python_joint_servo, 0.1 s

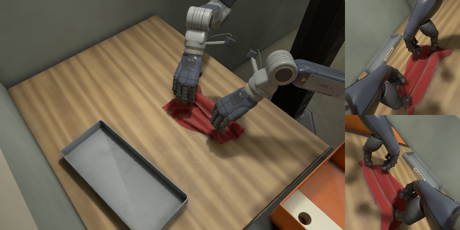R joints 15 39 -41 88 28 -80 0, 550 -44 873, -1 0 -100, 84 55 0, 36, tips 15 21 124, 21 72 125, 4 73 125, -12 72 122, -27 74 110. L joints 40 53 -75 96 40 -72 23, 534 103 873, -1 1 -100, -91 41 1, 34, tips 15 -21 124, 21 -71 125, 4 -71 125, -12 -73 122, -28 -73 109. Torso joints 553. Base. Camera 927 405 1574, -32 -49 -81, -80 60 -5
right.servo_j([0.255, 0.681, -0.717, 1.539, 0.490, -1.392, -0.008])
right.gripper.move(0.036)
right.move_thumb(0.015, 0.021, 0.124)
right.move_index(0.021, 0.072, 0.125)
right.move_middle(0.004, 0.073, 0.125)
right.move_ring(-0.012, 0.072, 0.122)
right.move_little(-0.027, 0.074, 0.110)
left.servo_j([0.698, 0.933, -1.313, 1.680, 0.696, -1.254, 0.393])
left.gripper.move(0.034)
left.move_thumb(0.015, -0.021, 0.124)
left.move_index(0.021, -0.071, 0.125)
left.move_middle(0.004, -0.071, 0.125)
left.move_ring(-0.012, -0.073, 0.122)
left.move_little(-0.028, -0.073, 0.109)
torso.move(0.553)
base.move(0.000, 0.000, 0.000)

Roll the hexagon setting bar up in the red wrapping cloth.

right.servo_j([0.251, 0.734, -0.682, 1.428, 0.494, -1.343, -0.016])
right.gripper.move(0.032)
right.move_thumb(0.015, 0.027, 0.123)
right.move_index(0.021, 0.069, 0.125)
right.move_middle(0.004, 0.070, 0.125)
right.move_ring(-0.012, 0.071, 0.122)
right.move_little(-0.027, 0.071, 0.110)
left.servo_j([0.661, 0.947, -1.282, 1.598, 0.669, -1.232, 0.419])
left.gripper.move(0.031)
left.move_thumb(0.016, -0.026, 0.123)
left.move_index(0.021, -0.068, 0.125)
left.move_middle(0.004, -0.069, 0.124)
left.move_ring(-0.012, -0.071, 0.122)
left.move_little(-0.027, -0.072, 0.109)
